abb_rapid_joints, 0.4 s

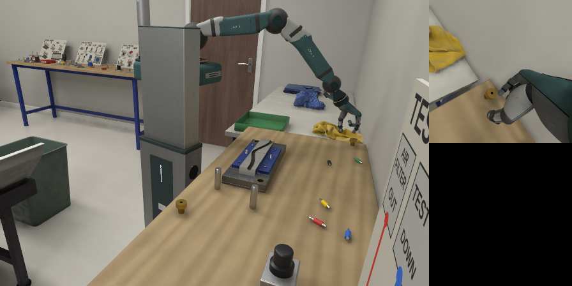R joints 60 71 67 5 0, 432 -605 76, 0 0 -100, 51 -86 0, 26, tips 15 18 124, 15 75 125, 6 44 74. Torso joints 850. Base. Camera -973 -834 490, 77 53 -36, 58 -82 4
MoveAbsJ [59.6,71.5,67.0,4.6,0.0], vmax, fine, tool0;
g_MoveTo 26.3;
Set_thumb [15.1,17.8,124.4];
Set_index [15.5,74.7,125.0];
Set_middle [6.2,43.6,73.7];
Set_torso [849.6];
Set_base [0.0,0.0,0.0];

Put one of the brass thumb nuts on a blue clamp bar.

MoveAbsJ [59.2,72.0,66.0,5.0,0.3], vmax, fine, tool0;
g_MoveTo 28.8;
Set_thumb [15.0,16.7,124.8];
Set_index [15.4,77.1,125.2];
Set_middle [5.7,43.5,74.6];
Set_base [0.1,0.0,0.0];
